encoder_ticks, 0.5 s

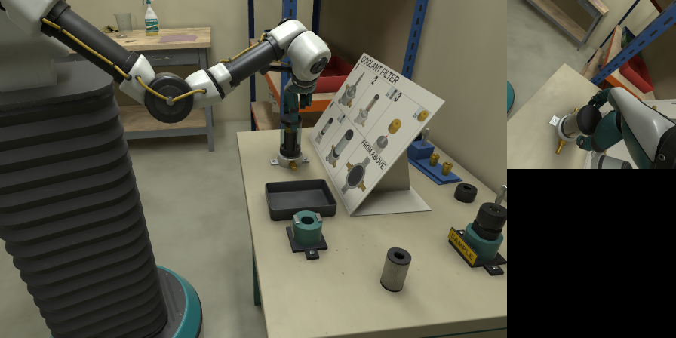R joints 39 12 75 45 -99 -61, 564 -227 128, 0 -1 -100, 38 93 -1, 62, tips 17 8 124, 24 84 125, 6 85 126, -10 42 57, -22 42 52. Torso joints 461. Base. Camera 109 -951 491, 36 78 -52, 90 -43 -2
2492,2186,2903,2559,923,1354,62,17,8,124,24,84,125,6,85,126,-10,42,57,-22,42,52,461,0,0,2048

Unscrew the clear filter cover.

2337,2059,3115,2095,1111,1994,67,15,6,124,24,88,125,6,87,126,-10,40,64,-22,40,57,461,0,0,2048
